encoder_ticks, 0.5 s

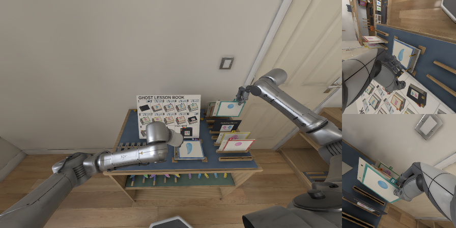R joints 20 70 -8 103 56 -74 32, 628 -567 1041, 0 0 -100, 98 -18 0, 0, tips 17 41 134, 25 57 135, 6 56 134, -11 55 132. L joints 49 21 -69 122 29 -80 -33, 516 -99 935, 71 4 -71, 32 87 38, 36, tips 14 -25 134, 26 -77 136, 7 -77 135, -11 -43 71. Torso joints 763. Base. Head -12 41. Camera 137 -20 1469, 73 -15 -67, -20 -98 0
2281,2848,1960,3218,2682,1207,2410,0,17,41,134,25,57,135,6,56,134,-11,55,132,2609,2283,1267,3441,2375,1137,1675,36,14,-25,134,26,-77,136,7,-77,135,-11,-43,71,763,0,0,2048,1914,2520

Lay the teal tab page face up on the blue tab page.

2323,2878,1978,3225,2738,1155,2414,0,17,63,124,22,44,129,6,52,131,-11,50,129,2632,2313,1163,3480,2218,1132,1599,37,14,-25,134,26,-77,136,6,-77,135,-11,-44,70,763,0,0,2048,1914,2520
